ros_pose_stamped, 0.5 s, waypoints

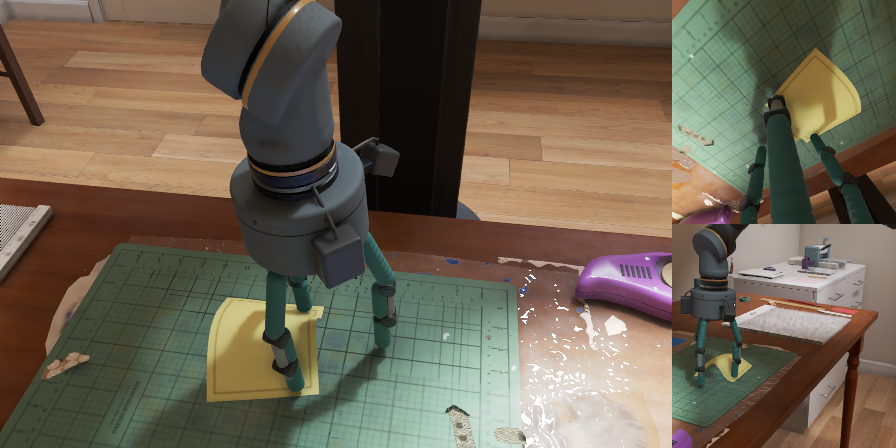R 660 -9 20, -1 6 -100, 13 -99 -6, 90. Camera 1009 82 498, -72 -16 -68, -17 98 -4
pose: {position: {x: 0.6600, y: -0.0094, z: 0.0198}, orientation: {x: -0.997, y: -0.065, z: 0.001, w: 0.032}}
gripper: {position: 0.0896}

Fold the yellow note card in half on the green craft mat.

pose: {position: {x: 0.6597, y: -0.0097, z: 0.0241}, orientation: {x: -0.997, y: -0.065, z: 0.001, w: 0.032}}
gripper: {position: 0.0705}
